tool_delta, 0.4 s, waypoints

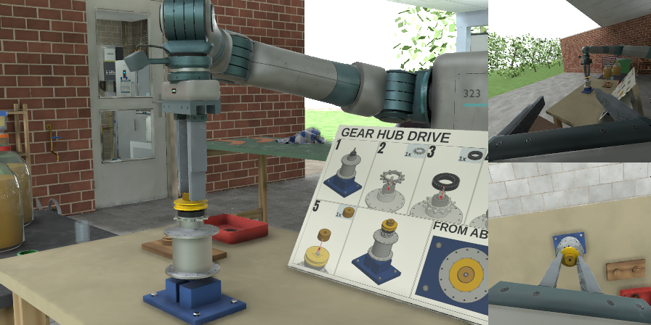R -82 148 856, 0 100 0, -44 0 90, 36. L 550 31 535, -97 10 20, 20 -4 98, 128. Base. Camera 333, 0 12 99, 100 1 0

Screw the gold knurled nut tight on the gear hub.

R500500500500500390500 L500500500 B500500500
